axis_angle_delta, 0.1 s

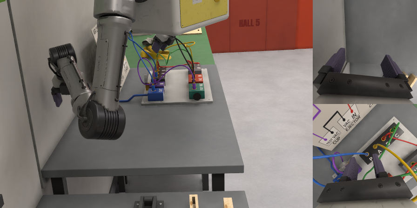R 484 -477 202, 58 0 -82, 1 -100 0, 40. L 307 222 188, 13 -20 -97, -86 -51 -1, 94. Base. Camera -772 1081 665, 60 -72 -35, -78 -62 -6

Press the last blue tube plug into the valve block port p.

right position: -0.2 0.0 5.3; rotation: -0.02 0.89 0.46 0.1
left position: 0.0 0.0 0.0
base: 0.0 0.0 0.0
